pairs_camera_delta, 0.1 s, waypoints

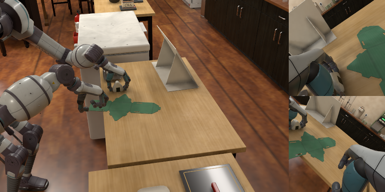R -232 64 1404, 3 85 52, 92 -22 31, 26, tips 24 26 133, 25 91 135, 8 54 93. L -155 -49 1796, 2 85 52, -98 12 -16, 61, tips 22 -16 153, 30 -98 154, 6 -98 154. Base. Camera 1674, -3 -85 -52

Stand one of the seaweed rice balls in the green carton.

R: position x=-1 y=+1 z=+0 rotation rx=-0.2 ry=-0.4 rz=-0.3 grip=-1 thumb thumb_x=+0 thumb_y=+1 thumb_z=+0 index index_x=+0 index_y=-1 index_z=+1 middle middle_x=+0 middle_y=+0 middle_z=+0 | L: position x=-1 y=-17 z=-10 rotation rx=+0.0 ry=+0.2 rz=+0.3 grip=-15 thumb thumb_x=+1 thumb_y=-12 thumb_z=-1 index index_x=+0 index_y=+8 index_z=-1 middle middle_x=+0 middle_y=+5 middle_z=-1 | base forward=+0 left=+0 turn_left=+0.0
